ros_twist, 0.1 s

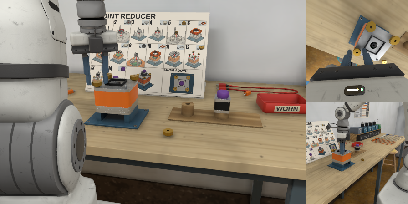R 460 88 121, 0 0 -100, 51 -86 0, 32. Base. Camera -222 -220 334, 91 21 -35, 22 -97 -1

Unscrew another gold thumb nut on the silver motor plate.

twist: {linear: {x: 0.001, y: 0.000, z: -0.003}, angular: {x: 0.00, y: 0.00, z: 0.00}}
gripper: {position: 0.027}
cmd_vel: {linear: {x: 0.000, y: 0.000}, angular: {z: 0.00}}
